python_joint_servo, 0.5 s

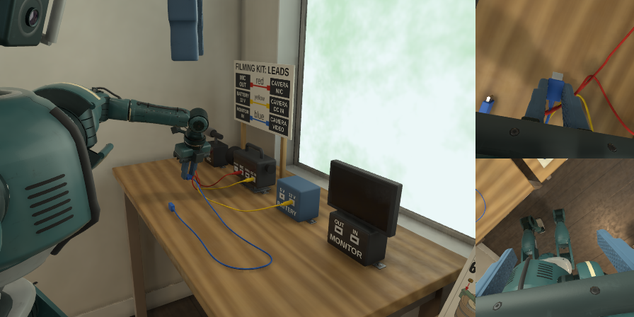R joints 148 32 -96 88 -40 115 -115, 322 -144 498, 0 0 -100, 0 -100 0, 110. L joints 93 103 -104 95 71 -90 121, 243 652 76, -21 27 -94, 80 61 0, 20. Torso joints 341. Base. Camera 346 -503 501, 5 95 -31, 100 -6 0
right.servo_j([2.577, 0.567, -1.670, 1.535, -0.691, 2.008, -2.009])
right.gripper.move(0.110)
left.servo_j([1.629, 1.802, -1.817, 1.661, 1.237, -1.564, 2.114])
left.gripper.move(0.020)
torso.move(0.341)
base.move(0.000, 0.000, 0.000)

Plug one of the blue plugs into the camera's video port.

right.servo_j([2.578, 0.566, -1.670, 1.533, -0.690, 2.009, -2.010])
left.servo_j([1.670, 1.806, -1.834, 1.664, 1.219, -1.568, 2.049])
left.gripper.move(0.000)
